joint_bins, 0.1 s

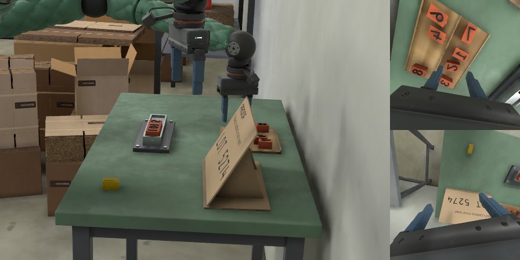R joints -18 124 28 117 -59 80 -142, 623 -401 279, 0 0 -100, 0 100 0, 110. L joints 103 12 -110 70 108 -79 133, 926 -53 67, -1 0 -100, -98 18 1, 55. Torso joints 614. Camera 98 -1664 625, 38 87 -32, 92 -39 4

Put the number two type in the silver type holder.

128 128 128 128 128 128 128 255 127 128 128 127 128 128 127 127 128
